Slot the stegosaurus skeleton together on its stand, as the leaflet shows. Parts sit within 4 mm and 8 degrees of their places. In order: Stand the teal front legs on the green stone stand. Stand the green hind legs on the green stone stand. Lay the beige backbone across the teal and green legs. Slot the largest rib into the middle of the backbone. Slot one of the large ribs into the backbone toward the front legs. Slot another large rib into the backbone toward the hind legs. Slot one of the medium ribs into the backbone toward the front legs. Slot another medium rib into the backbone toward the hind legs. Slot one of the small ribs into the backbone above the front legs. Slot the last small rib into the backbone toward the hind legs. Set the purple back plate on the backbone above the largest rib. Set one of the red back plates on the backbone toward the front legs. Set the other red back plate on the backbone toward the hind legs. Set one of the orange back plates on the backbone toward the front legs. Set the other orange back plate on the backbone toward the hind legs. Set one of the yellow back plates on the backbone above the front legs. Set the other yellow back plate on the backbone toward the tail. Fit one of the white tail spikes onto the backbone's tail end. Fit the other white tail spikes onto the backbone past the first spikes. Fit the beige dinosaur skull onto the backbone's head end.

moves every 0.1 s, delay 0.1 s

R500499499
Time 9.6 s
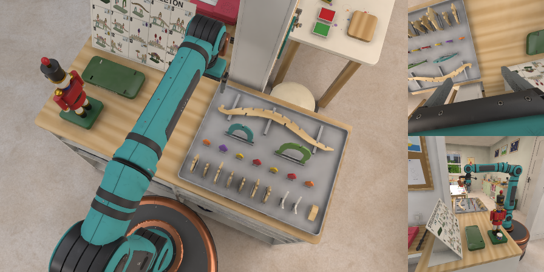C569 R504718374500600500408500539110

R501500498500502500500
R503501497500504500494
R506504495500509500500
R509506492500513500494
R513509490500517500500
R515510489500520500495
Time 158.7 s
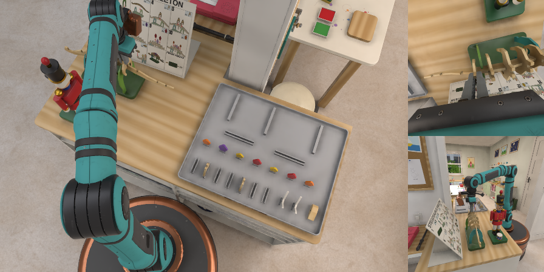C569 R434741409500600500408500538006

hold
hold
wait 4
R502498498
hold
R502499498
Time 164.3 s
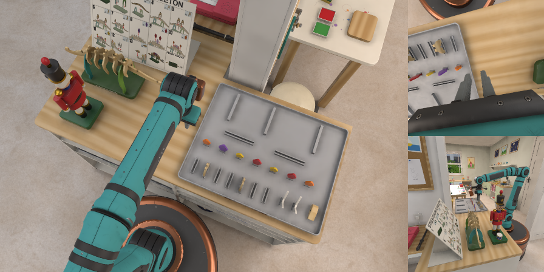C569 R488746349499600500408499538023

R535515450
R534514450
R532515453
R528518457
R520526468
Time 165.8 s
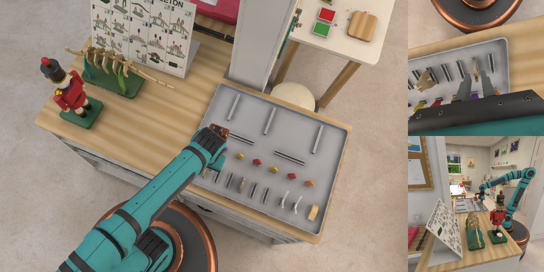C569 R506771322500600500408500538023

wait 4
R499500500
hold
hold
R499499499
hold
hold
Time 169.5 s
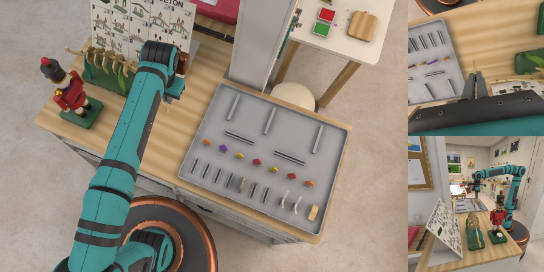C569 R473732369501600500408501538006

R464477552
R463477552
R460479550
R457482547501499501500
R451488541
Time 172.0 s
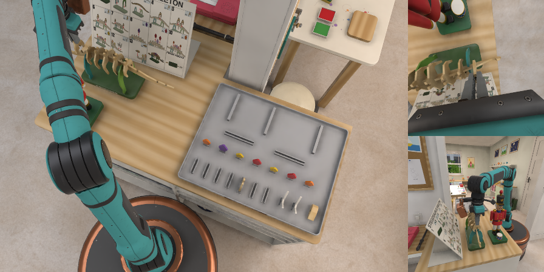C569 R390738427500600500407500537006

hold
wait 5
R501498498
hold
R501497498
hold
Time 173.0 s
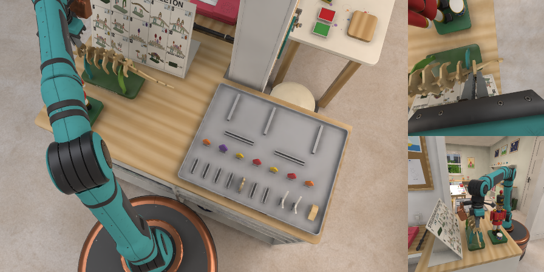C569 R390741427500600500407500537006

R501498499
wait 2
R501499498
R502500498
R502501498
R502502498
R501503499
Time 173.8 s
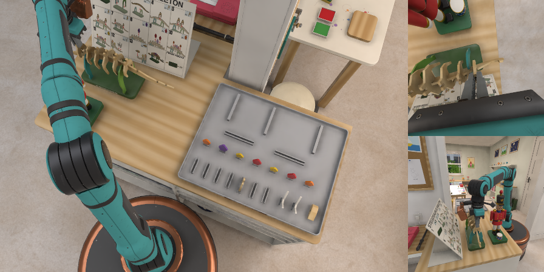C569 R390742427500600500407500537006

R501504499
R501504499
R501504498
R501504498
R501504498
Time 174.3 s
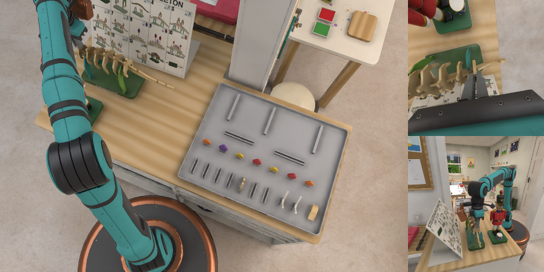C569 R391744427500600500407500537006

R500504498
R500504498
R500504498
R501503499
R501503499
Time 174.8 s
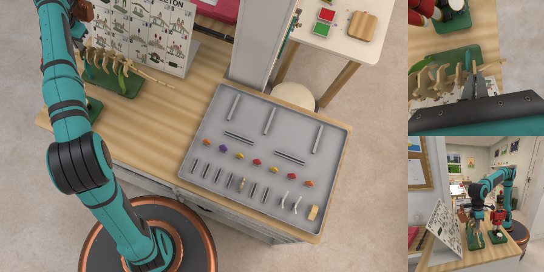C569 R391746426500600500407500537006

R501502499
hold
R500500499
hold
hold
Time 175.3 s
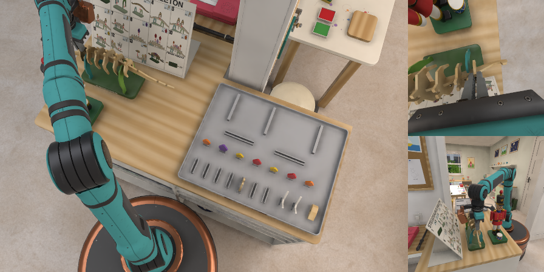C569 R391747426500600500407500537006

hold
R501498498500500500514
R501498498500500500510
hold
hold
hold
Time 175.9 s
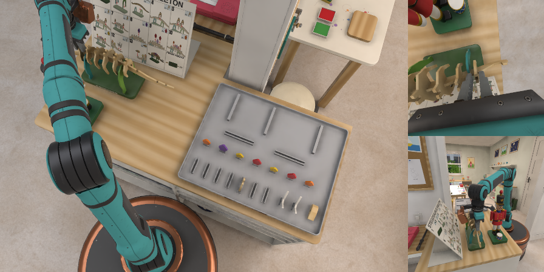C569 R391747426500600500407500537016

hold
R501490499
R501481499
R502469498
R505462497500500500504
R514464491
R525469484
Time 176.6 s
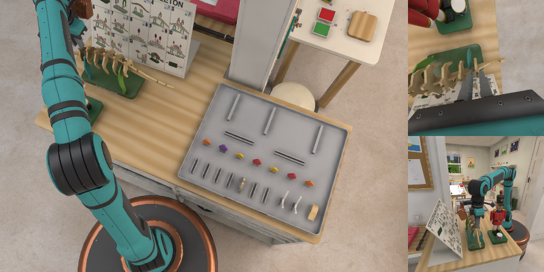C569 R391740426500600500407500537020

R537479475
R546487468
R551493465
R553496463500500500505
R552499461
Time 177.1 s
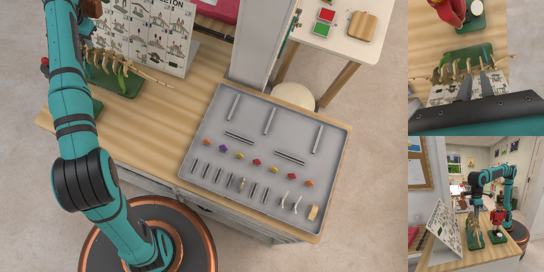C569 R405732418500600500407500538020

R550501460
R550504458501500500497
R550506457
R551508456
R552509456
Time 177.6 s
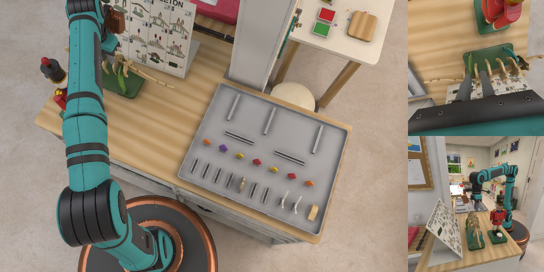C569 R424733403500600500407499537022

R551510456
R550509455
R550508454
R550507454
R550507456
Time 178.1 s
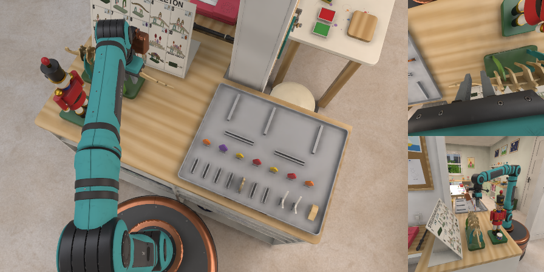C569 R444737387499600501407499537022

R550507457499501499500
R550506458
R551506457
R551507456
R552508456
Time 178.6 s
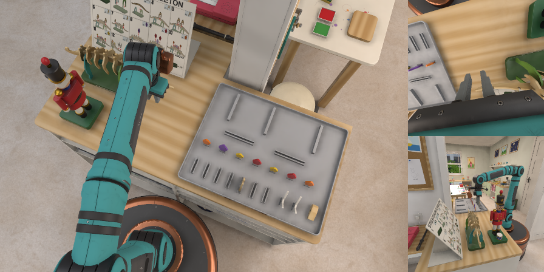C569 R463740371500600500408500538022

R552510456
R551510456
R550510456
R550510456
R550510457
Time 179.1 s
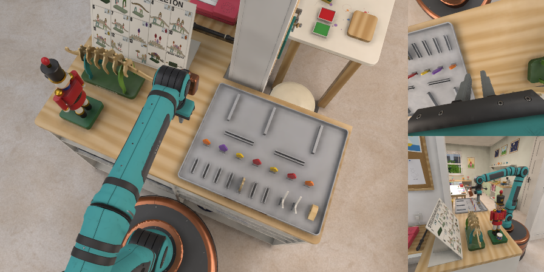C569 R483744354499600500408499538022

R551510457
R551509457
R551508457
R551507457500500499500
R550508456
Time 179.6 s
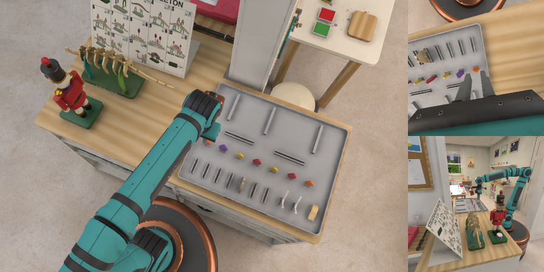C569 R503748338499600500408499538022

R551508456
R552508456
R552508457
R550509458
R546511460
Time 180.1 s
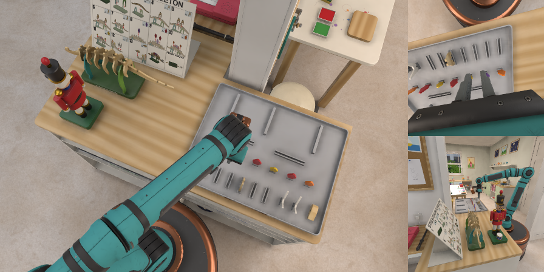C569 R523752322499600501408499538022

R541515463
R530523472
R520531481
R510534490
R505533495
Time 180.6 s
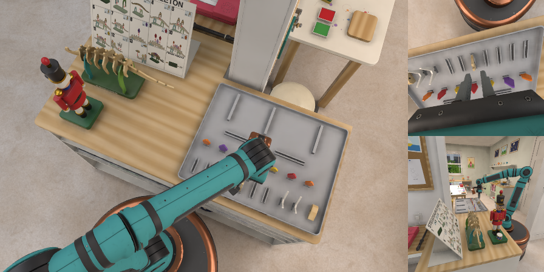C569 R537759309499600501408499538022

R501529498500501500500
R500524499
R499517500
R499512500
hold
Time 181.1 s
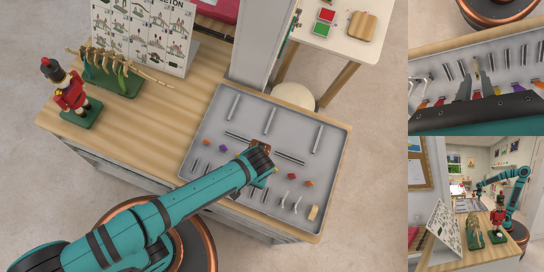C569 R538770308499600500408499539022

hold
hold
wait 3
R499500500
R498500500
hold
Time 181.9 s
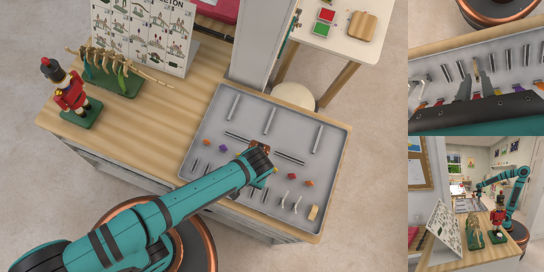C569 R538772309500600500408499539022

hold
hold
hold
R499499499500500500479
hold
hold
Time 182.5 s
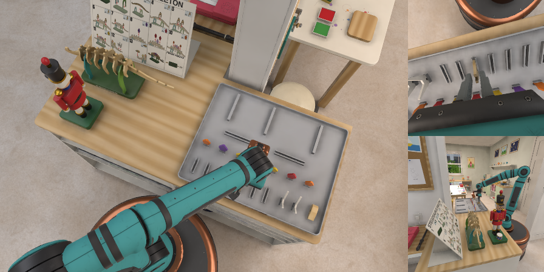C569 R538772309500600500408499539007

hold
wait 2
R499491500
R499482500
R500469500
R500459501
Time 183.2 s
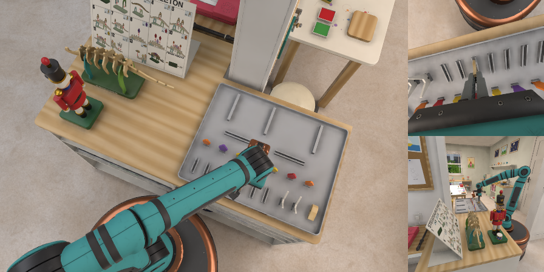C569 R538770309500600500408499539006

R496453505
R490453511
R480461521
R470470531
R462479540500499500500
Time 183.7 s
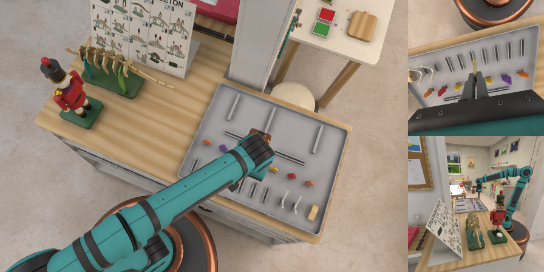C569 R535754313500600500408500539006

R458484545
R456486547
R455487547
R454488547
R454488548
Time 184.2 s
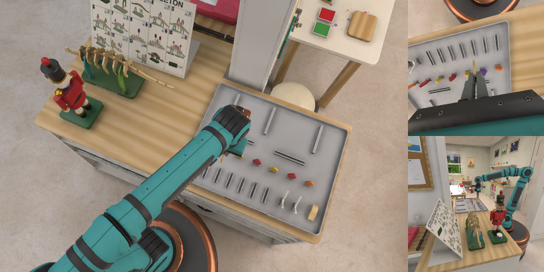C569 R519747330501600500408501538006

R455489549
R455489549
R455488549
R454488549
R454488549
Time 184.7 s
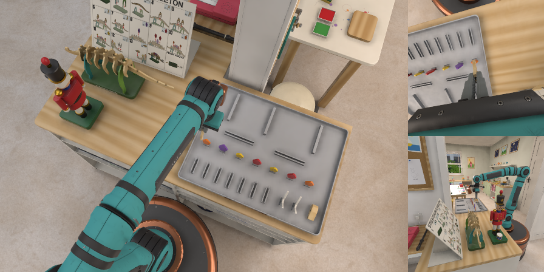C569 R502743348501600500408501538006

R454488549
R454488548
R454488548
R454488548
R454488549
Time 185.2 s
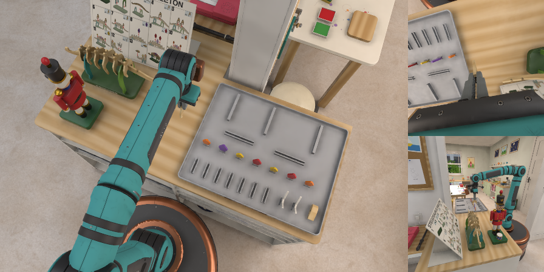C569 R484739367501600500408501538006

R454488550
R455488551
R455489549
R454490548
R452491545
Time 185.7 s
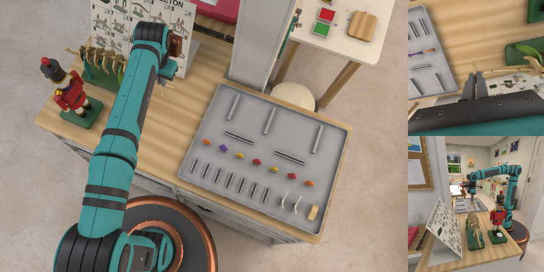C569 R467734386500600500408500538006

R450492543501499501500
R450493540
R453496536
R463505527
R475515517
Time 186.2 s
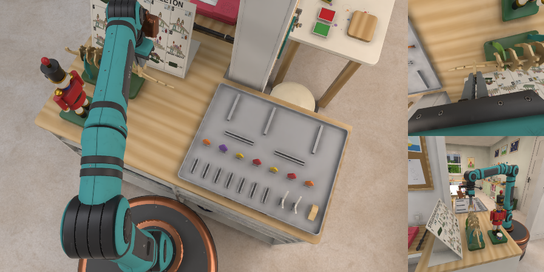C569 R448732402500600500407500538006

R487521509
R494521503
R498515501
hold
hold
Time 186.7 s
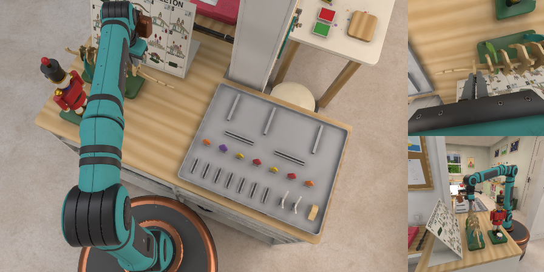C569 R443739405500600500407499538006

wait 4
R501498498
R502498498
hold
hold
hold
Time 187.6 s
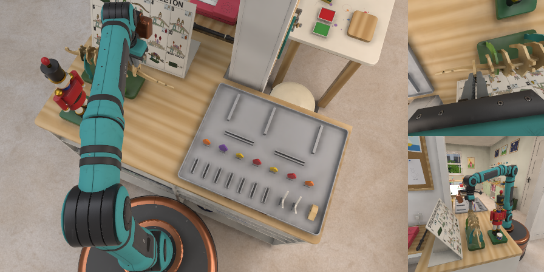C569 R444739405500600501407499538006

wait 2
R501500499
R502501499
R502503499
R501504499
R500504499
R500503499
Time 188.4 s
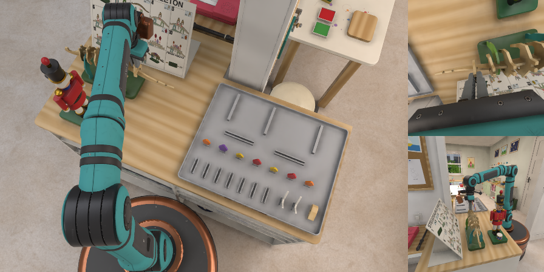C569 R444741405500600501407499538006

R500503499
R501504499
R501505499
R501505499
R501504499
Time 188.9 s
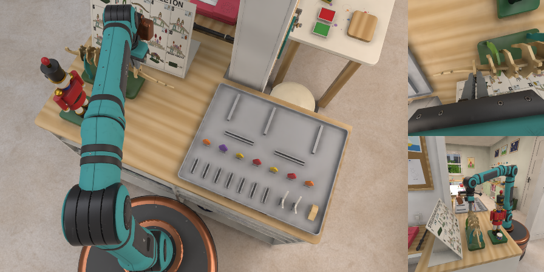C569 R444742405500600500407499538006

R501504499
R500503499
R500504499
hold
R500502499
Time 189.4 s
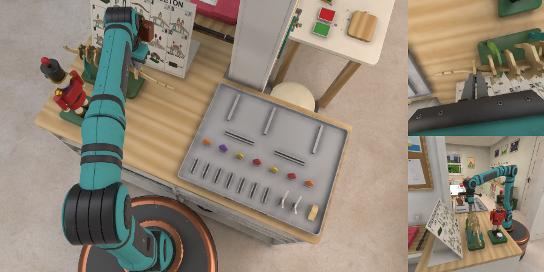C569 R444744405500600501407499538006

R500502498
hold
hold
hold
R500499499
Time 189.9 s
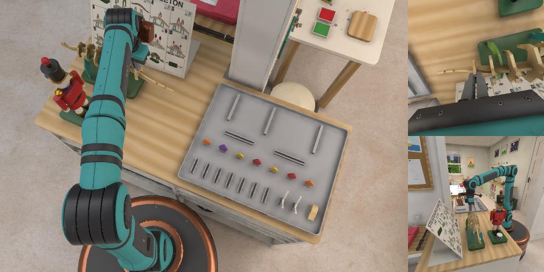C569 R444745405500600501407500538006

hold
R500498499
hold
R500497499
R501497499
R501497499
R500497499
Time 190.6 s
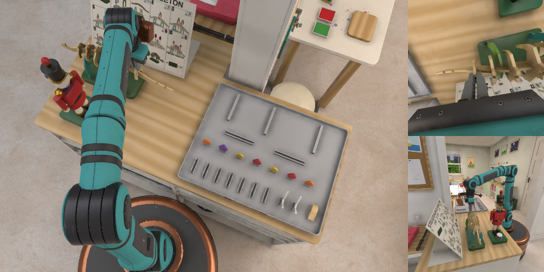C569 R444745405500600501407499538006

R500497499
R500497499
R500497499
R501496499
hold
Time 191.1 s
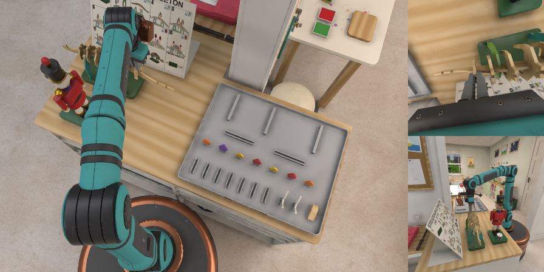C569 R444744405500600501407499538006

R501496499
hold
hold
R500497498
R500497498
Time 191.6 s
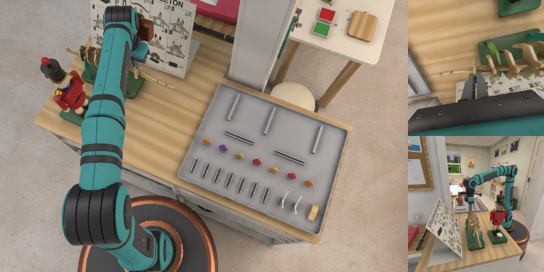C569 R444743405500600500407499538006

hold
hold
R501498499
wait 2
R500498499
R499498499
hold
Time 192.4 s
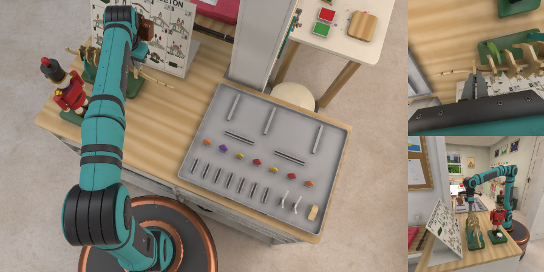C569 R444743405500600501407499538006

R499499500
R499500500
R500501500
R500501499
R501501498
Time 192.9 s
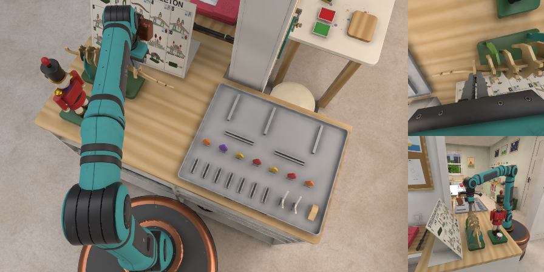C569 R443743406500600500407499538006

R501501498
R501501499
hold
R500500499
hold
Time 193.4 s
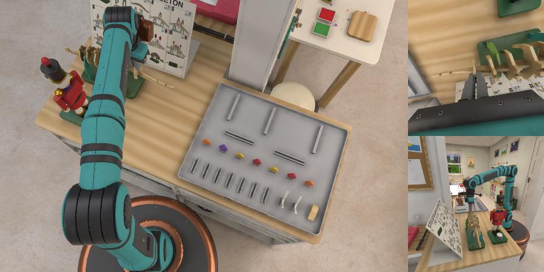C569 R444744406500600501407499538006

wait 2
R500499499
R500500499
hold
R501501499
R501501499
R500501499
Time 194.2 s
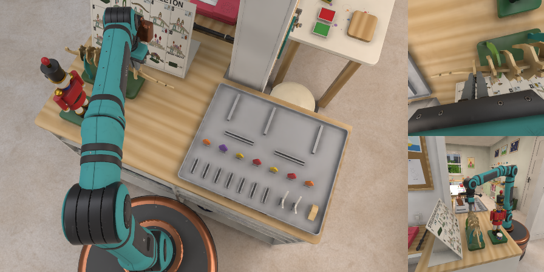C569 R443745406500600501407499538006

R500501499
hold
R500500499
hold
hold
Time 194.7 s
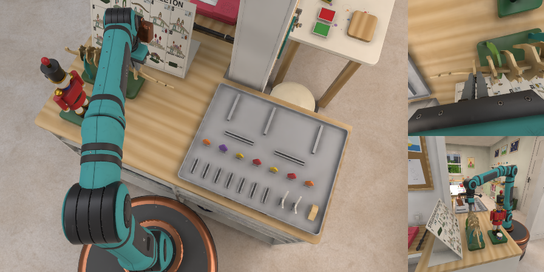C569 R443745406500600501407499538006

R500499499500500500515
R500498499500500500512
hold
hold
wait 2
R501491499
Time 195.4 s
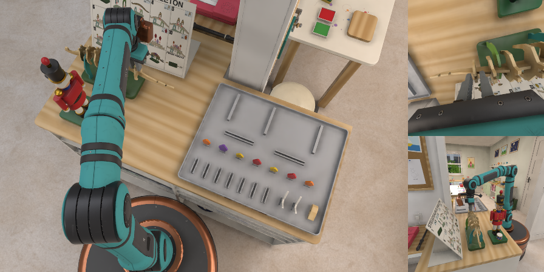C569 R443745406500600500407500538018

R501483498500501500500
R504476496500503500500
R508474492500506500500
R517480486500511500500
R524488481500517500505
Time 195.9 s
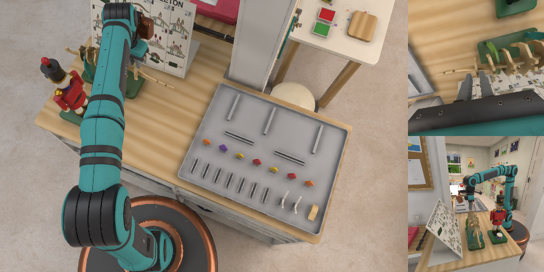C569 R444739405500600500409500541018

R529495478500521500500
R532499476500524500500
R533501476500524499500
R533501475500525499500
R533502476499525499500
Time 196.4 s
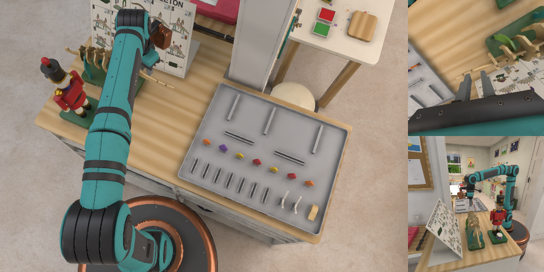C569 R456738397500600501424499565023

R533501475499525500500
R535502474500524500500
R537504471500524500500
R540508466500524499500
R542512462500524499500
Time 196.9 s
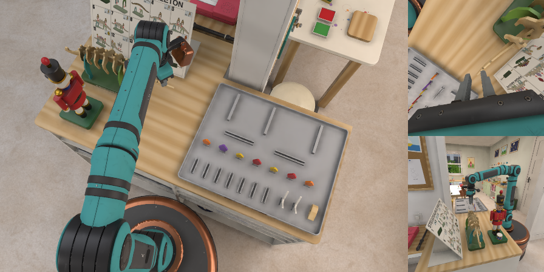C569 R469739387500600500449500586023

R545515460500524499500
R546516458500524500500
R547517457500524500500
R547518456499523500500
R547519456499523499500
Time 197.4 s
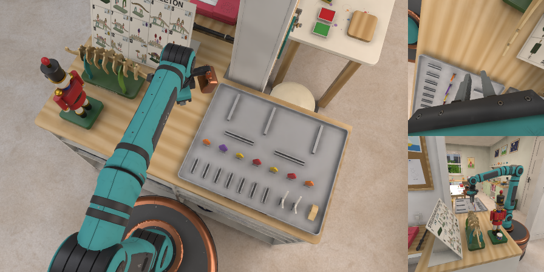C569 R487745372499600500479499598023

R546519457499523499500
R546519458500524499500
R546520458500524499500
R546520458500524499500
R546520458499523499500
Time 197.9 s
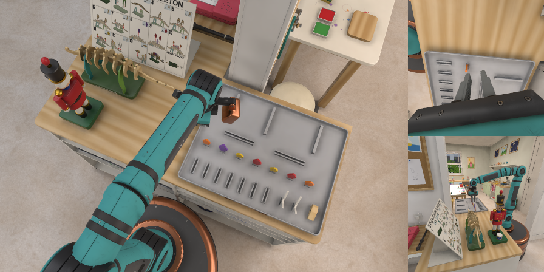C569 R505753356499600500511500599023

R544521459499522499500
R540523463499520499500
R530529472500515499500
R518535482
R509537491
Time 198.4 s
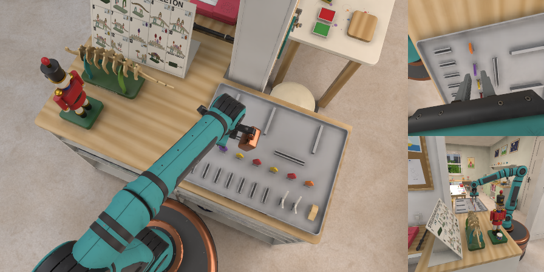C569 R520762343499600500537500593023

R503535495
R501529497
R500523498
R500518499
R500513499
